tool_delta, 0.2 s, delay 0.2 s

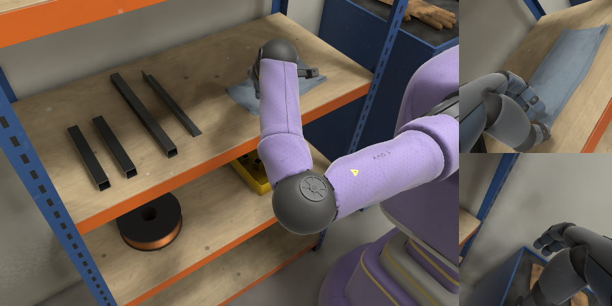R 440 355 1114, -1 100 0, -43 0 90, 83, tips 17 -11 104, 26 92 107, 7 92 107. L 85 582 711, 0 100 1, 22 1 -98, 16, tips 17 -24 105, 26 -56 106, 7 -56 106. Camera 1596, 0 74 68, 100 0 0

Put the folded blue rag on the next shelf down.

R500500500 L500501500500500500501t500500500i500500500m500500500
